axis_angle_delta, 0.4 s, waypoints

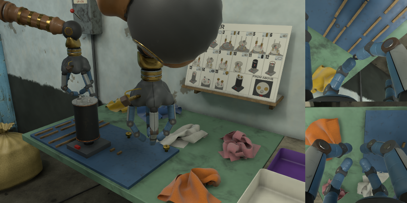R 510 -324 170, 0 0 -100, 71 70 0, 30, tips 0 -25 179, 24 0 178, 0 25 178, -25 0 178. L 633 191 168, 1 0 -100, -100 9 -1, 9, tips 0 14 163, 125 0 173, 0 -15 163, -128 0 171. Base. Camera -64 -776 540, 74 58 -33, 61 -79 0

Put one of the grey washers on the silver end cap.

right position: 0.0 0.0 0.0; gripper: 3.0; thumb: 0.0 0.1 0.0; index: 0.0 0.0 0.0; middle: 0.0 0.0 0.0; ring: 0.0 0.0 0.0
left position: -3.7 -5.2 6.7; rotation: -0.03 0.16 -0.99 4.1; gripper: 0.0; thumb: 0.0 -0.6 -0.4; index: 0.4 0.0 -0.2; middle: 0.0 0.8 -0.5; ring: 0.7 0.0 0.4
